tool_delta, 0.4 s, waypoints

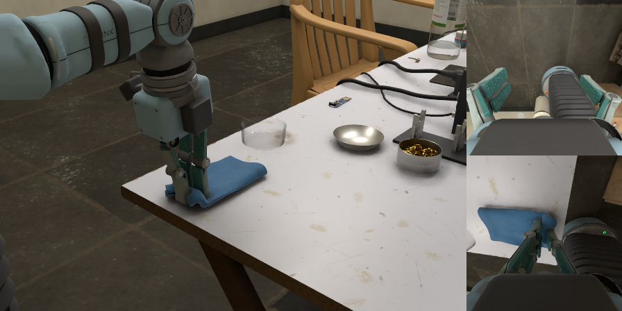R -57 373 643, 10 99 11, -63 15 -76, 8. L -355 145 1204, 0 100 0, 74 0 -67, 120. Camera 395, 0 45 89, 100 0 0

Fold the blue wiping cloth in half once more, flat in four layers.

R502478479477500500496 L501500500
